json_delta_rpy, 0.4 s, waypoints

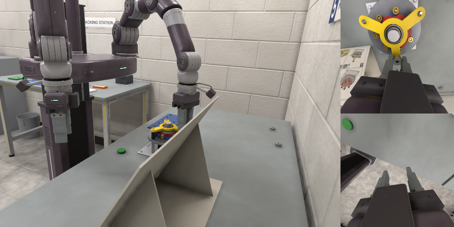R 295 -327 147, 0 0 -100, 70 -72 0, 50. L 491 15 115, 0 1 -100, 17 99 1, 24. Base. Camera 842 -679 409, -49 82 -31, 85 52 4

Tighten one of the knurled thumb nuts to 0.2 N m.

{"right": {"position": {"x": -0.1, "y": 0.4, "z": -0.1}}, "left": {"position": {"x": -0.2, "y": 0.6, "z": 0.2}, "rotation": {"roll": -0.2, "pitch": -0.1, "yaw": 0.2}, "grip": 0.42}}
